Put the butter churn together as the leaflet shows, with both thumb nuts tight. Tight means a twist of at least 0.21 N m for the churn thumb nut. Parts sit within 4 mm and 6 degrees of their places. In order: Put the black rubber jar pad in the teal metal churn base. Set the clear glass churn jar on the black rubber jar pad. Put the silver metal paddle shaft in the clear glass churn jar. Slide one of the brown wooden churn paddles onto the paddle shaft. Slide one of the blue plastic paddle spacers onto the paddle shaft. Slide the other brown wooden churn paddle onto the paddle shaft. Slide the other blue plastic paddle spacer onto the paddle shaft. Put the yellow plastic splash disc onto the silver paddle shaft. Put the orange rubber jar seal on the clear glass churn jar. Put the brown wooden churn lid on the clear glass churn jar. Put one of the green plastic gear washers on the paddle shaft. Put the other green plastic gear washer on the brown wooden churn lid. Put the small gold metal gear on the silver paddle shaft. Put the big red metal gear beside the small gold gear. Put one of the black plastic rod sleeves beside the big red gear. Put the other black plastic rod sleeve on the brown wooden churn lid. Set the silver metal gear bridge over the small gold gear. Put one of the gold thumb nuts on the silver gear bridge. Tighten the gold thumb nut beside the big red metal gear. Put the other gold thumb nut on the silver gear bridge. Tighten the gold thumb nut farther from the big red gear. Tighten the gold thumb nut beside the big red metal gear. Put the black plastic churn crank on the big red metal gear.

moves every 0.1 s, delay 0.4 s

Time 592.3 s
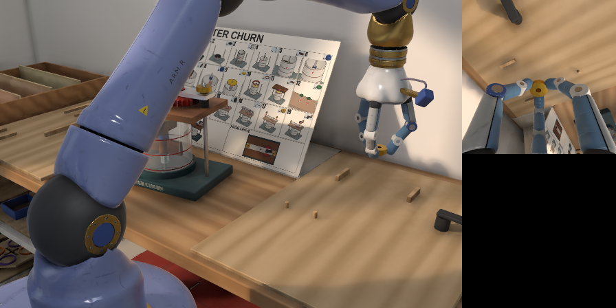C523 R564586460500600500400500505023t500480646i517510646m484510646e492511420

R463474517500491501500i489491494m511492494
R462474517499491501500
R461476517500490501500
R460480517500490500500
R459482517500490500500
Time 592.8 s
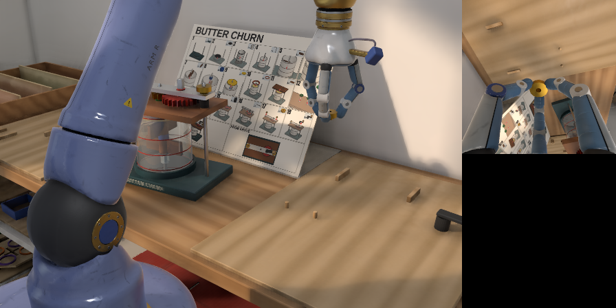C523 R545573469500600499401500488023t500480646i517510646m484510646e480504416

R458485518500489501500
R458487519500488501500
R458489518500487501500
R457491518500486501500
R456493518500486500500t500511495m510491494
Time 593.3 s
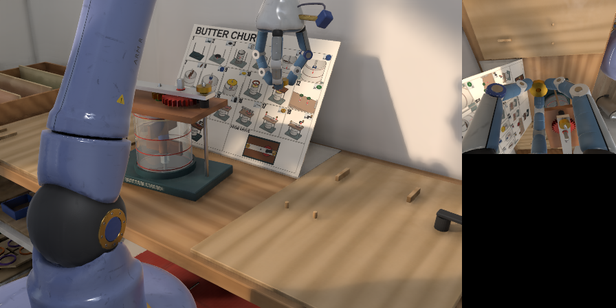C523 R521560480501600499405500468023t500480646i517509646m484510646e471500414

R456496518500486500500
R456499518500486501500e487503509
R456500519500486501500
R455500519500486500500
R455500518500486500500
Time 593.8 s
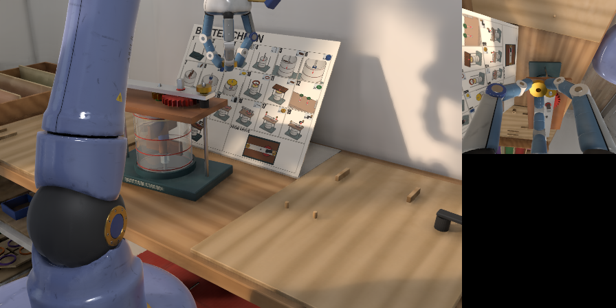C523 R500555490500600499415500448023t500479646i517509646m484510646e466500415

R455500518500486501500i490492495
R457500519500486501500
R460501517501487501500
R464501515501489500500
R468502513500491500500
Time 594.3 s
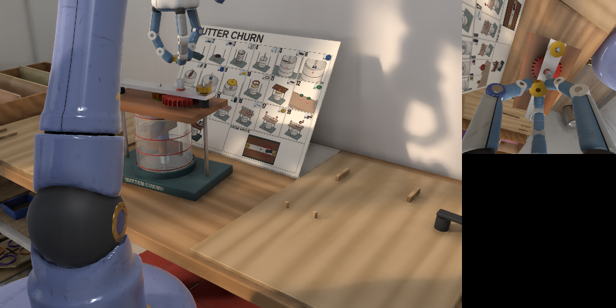C523 R473554502501600499433500425023t500479646i517509646m484509646e459502421

R473503512500493501500
R478504510500495501500
R482503507500496500500
R486502505501497500500
R490501504
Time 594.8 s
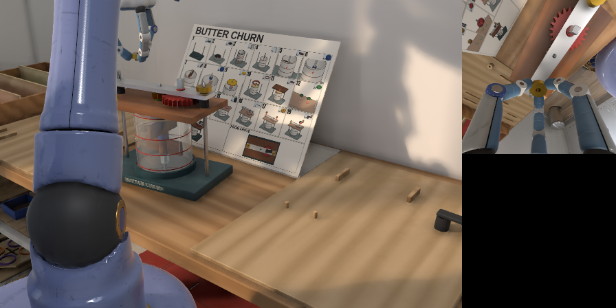C523 R452555511501600499452500412023t500479646i517509646m484509646e454507430

R495500501
hold
hold
hold
R500502500
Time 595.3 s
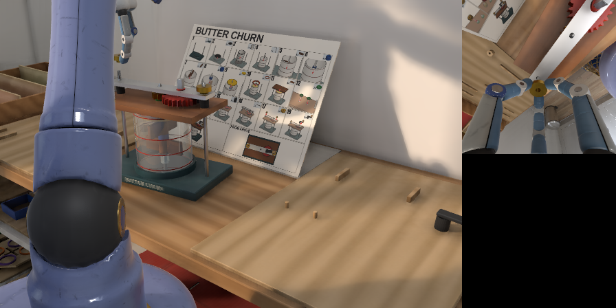C523 R443556515501600499458500409023t500479646i517509646m484509646e451511435

R500505500
R500506499
R500505499
R500505500
R500506500i491491495
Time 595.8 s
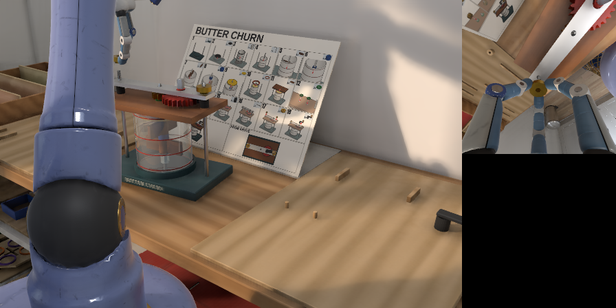C523 R442557515501600500458500409023t500479646i517509646m484509646e451511435

R500506500
R500505499
hold
Rm508492495
hold
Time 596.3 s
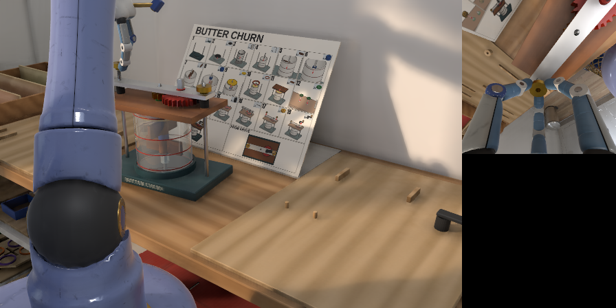C523 R442561515501600500458500409023t500479646i517509646m484509646e451510434

hold
hold
R499501500
hold
R499502500
hold
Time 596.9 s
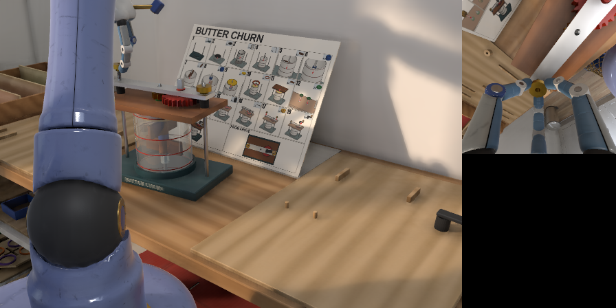C523 R442561515501600500458500409023t500479646i517508646m484508645e451510434

R500501500
R500502500
hold
hold
hold
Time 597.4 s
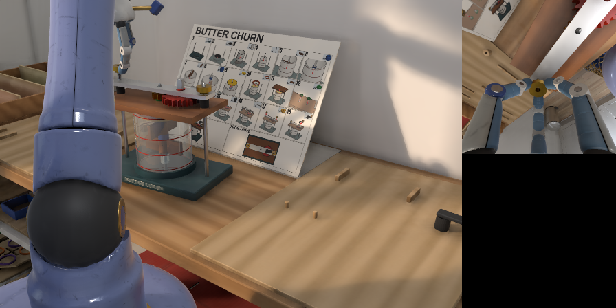C523 R442562515501600500458500409023t500479646i517508646m484508645e451510434

R500501500
R500503500t500513494m507492496
R500504500
R500503499
hold
R500500500
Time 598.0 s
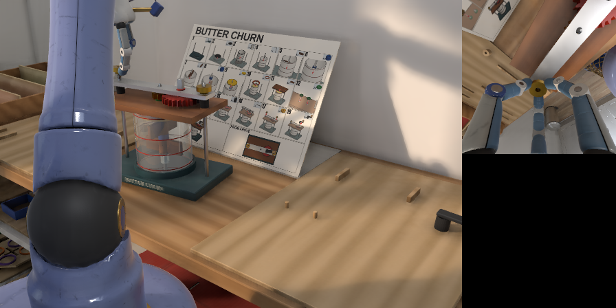C523 R442563515501600500458500409023t500479646i517508646m484508645e451510434

hold
hold
R501501500
R501502500
R500502500
hold
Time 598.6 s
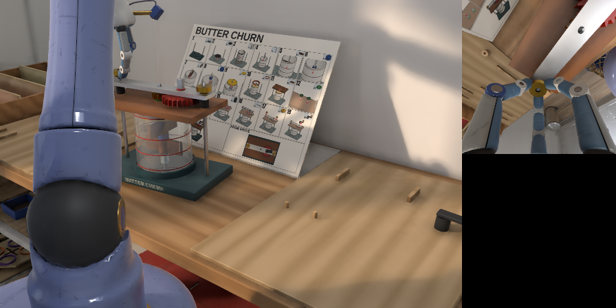C523 R442564515501600500458500409023t500479646i517509646m484508646e451509433

hold
R500500500
R500501500
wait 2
R500501500500505500500
R500501500500511500500
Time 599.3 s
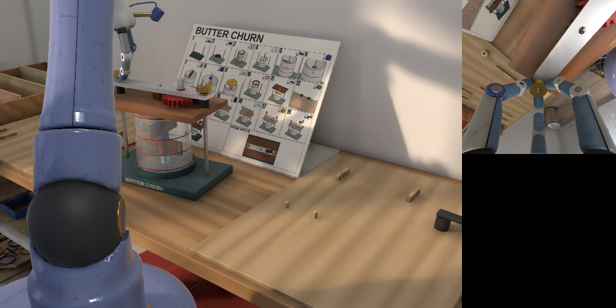C523 R442565515501600500458500409023t500479646i517509646m483509646e451509433

R500501500500518500500
R500501500499524500500
R500501500499531500500
R500501501500536500500
R500501500500538500500
R500501500500540500500e492500499
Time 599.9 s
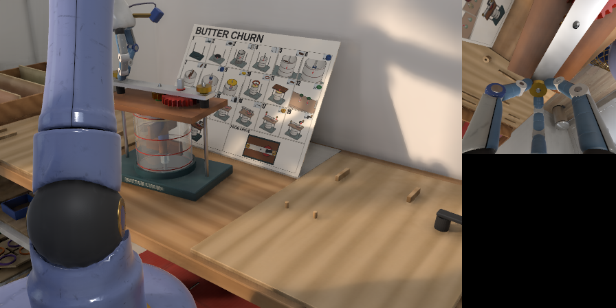C523 R442565515501600500445500417023t500479646i517509646m483509646e451509433

R500501501500540500500e491500500
R500501500500540500500e493501500
R500501500500540500500e495501500
R500501500500540500500e495501501
R500501501500540500500
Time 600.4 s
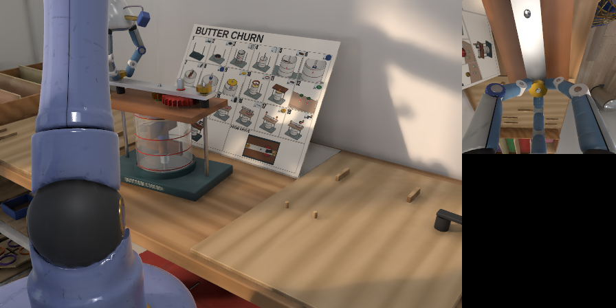C523 R442565515500600499408500461023t500479646i517509646m483509646e448509433

R501501501500540500500
R501501500500540501500
R500501500500540500500
R500500500500540500500
R500500500500540500500
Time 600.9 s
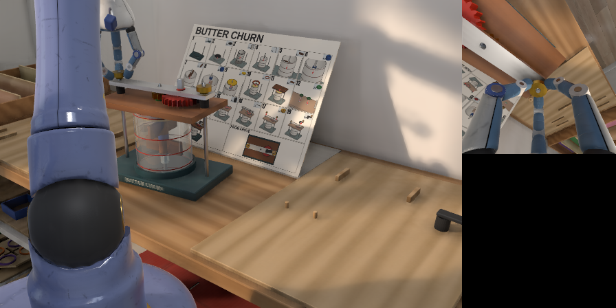C523 R443565514500600500409500542023t500479646i517509646m483509646e445510433

R501501500500540500500
R500501500500540500500
R500500500500539500500
R500500500500539500500
R500501499500540500500e492501499
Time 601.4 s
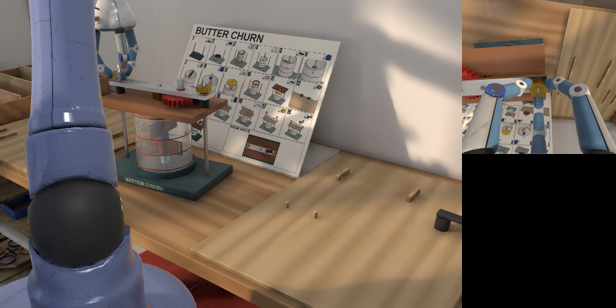C523 R443565514499600500463500593023t500479646i517509646m483509646e443510434

R500501499500540500500e491501499
R500501500500540500500
R500501500500540500500
R500501499501539500500
R500501499501539500500
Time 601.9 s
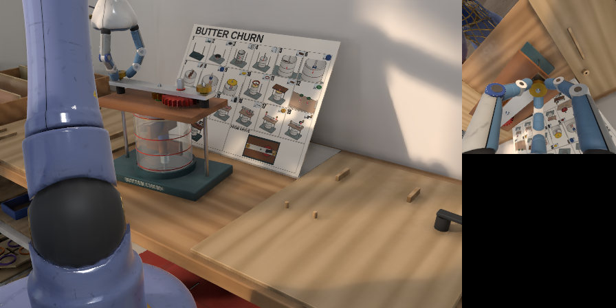C523 R442565514500600500529500596023t500479646i517509646m483509646e440511434

R500501499500540500500
R500501500500540500500
R499501500500540500500
R499501499500539500500
R499501500500539500500e491504501
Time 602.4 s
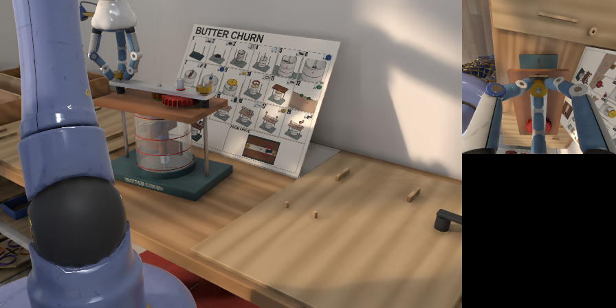C523 R442565513500600501590499543023t500480646i517509646m483509646e437511433

R499501500500540500500e490504501
R499501500500539500500e492503501
R500501500500537500500
R499501500500532500500
R499501500500527500500
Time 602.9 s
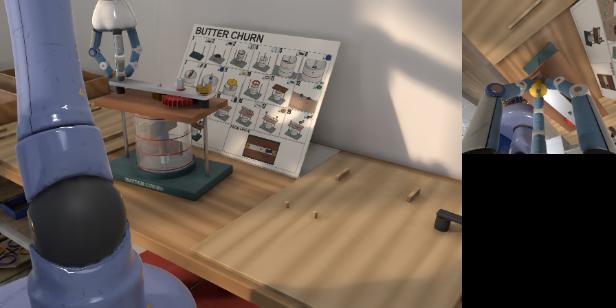C523 R441565514500600501595500470023t500479646i517509646m483509646e433513434

R499501500500521500500
R499501500500515500500
hold
R500501500499502500500
hold
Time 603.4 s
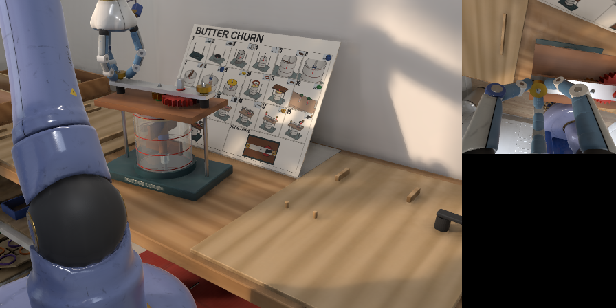C523 R441565514501600501558500418023t500480646i517509646m483509646e430514434

hold
Rt500509496i492494496m506494497
Rt500503499i497498499m502498499
Rt500499500i501500500m499500500
Rt500499500i501500500m499500500
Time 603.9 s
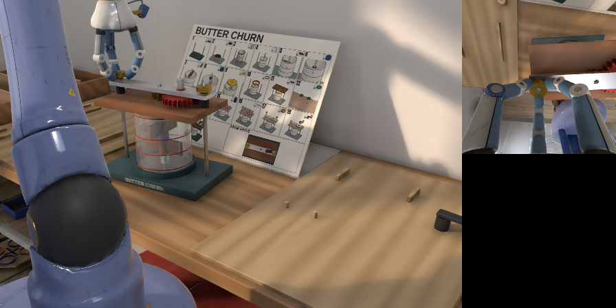C523 R441565515501600500545499411024t500479646i518509646m483509646e430514434

Rt500498500i502501500m498501500
Rt500498500i502501500m498501500
Rt500497500i503501500m497501500
Rt500498500i502501500
Ri502502500m497502500
Rt500499500
hold
Ri501501500
Rm499501500
hold
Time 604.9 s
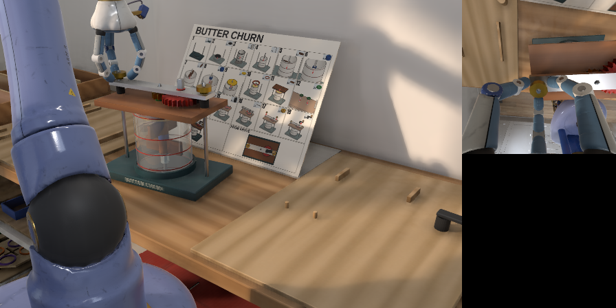C523 R441566515501600500546499411033t500475646i522512646m479512646e430514434

hold
R500499501500494500500
R500499502500486500500
R499499501500479500500
R500499500500472500500
R500499500500464500500
R500500500500457500500
R501500500500453500500
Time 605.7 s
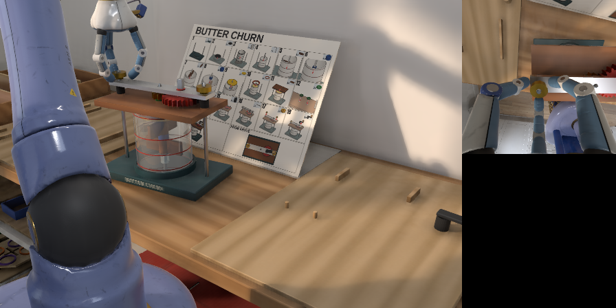C523 R441566515501600500555499416036t500474646i523513646m477513646e430514435

R501500500500451501500
R500499500500450501500e505497498
R500499499500450500500e504498498
R500500499500450500500e506498499
R501500500500450500500
